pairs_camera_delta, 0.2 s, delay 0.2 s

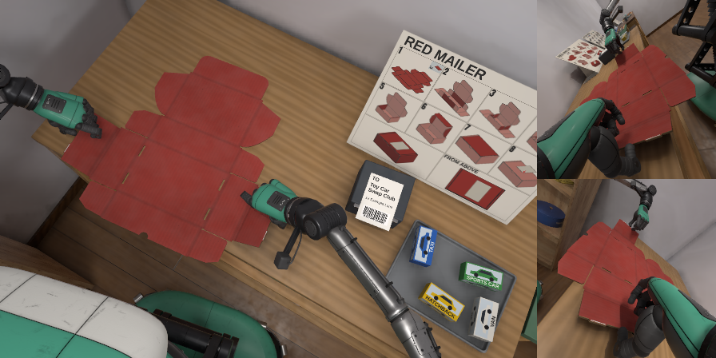R -14 76 953, -12 26 96, -80 -60 6, 27, tips 15 16 108, 17 71 107, 6 43 74, -10 40 66, -22 39 60. L -433 -103 1004, 12 36 92, -97 -16 19, 22, tips 18 -21 105, 17 -72 108, 6 -44 74, -10 -40 66, -22 -39 60. Base. Camera 960, 2 -34 -94

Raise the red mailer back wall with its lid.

R: position x=-23 y=-14 z=-10 rotation rx=+0.0 ry=-0.8 rz=+0.4 grip=-13 thumb thumb_x=+4 thumb_y=+14 thumb_z=-6 index index_x=+0 index_y=+0 index_z=+0 middle middle_x=+0 middle_y=+0 middle_z=+0 ring ring_x=+0 ring_y=+0 ring_z=+0 little little_x=+0 little_y=+0 little_z=+0 | L: position x=+22 y=+6 z=-10 rotation rx=-0.7 ry=+0.7 rz=-0.4 grip=-8 thumb thumb_x=+2 thumb_y=-8 thumb_z=-2 index index_x=+0 index_y=+0 index_z=+0 middle middle_x=+0 middle_y=+0 middle_z=+0 ring ring_x=+0 ring_y=+0 ring_z=+0 little little_x=+0 little_y=+0 little_z=+0 | base forward=+0 left=+0 turn_left=+0.0
